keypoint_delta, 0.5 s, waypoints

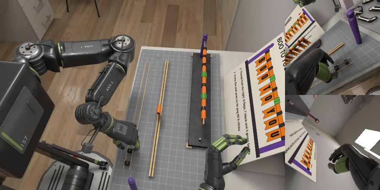R 220 606 256, 91 -12 40, -42 -27 87, 6, tips 15 36 124, 21 58 125, 4 58 125, -13 58 122, -28 60 109. L -108 799 346, 0 100 0, -99 0 16, 17, tips 15 -24 124, 15 -69 125, 6 -44 74, -10 -40 66, -22 -39 59. Base. Camera 844, -6 81 59, 100 7 0

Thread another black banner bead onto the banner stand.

R500500500502501495498499503i500499500m500500500r500500500l500500500 L500520500495499501504499499t500500500i500500499m500500500r500500500l501500500
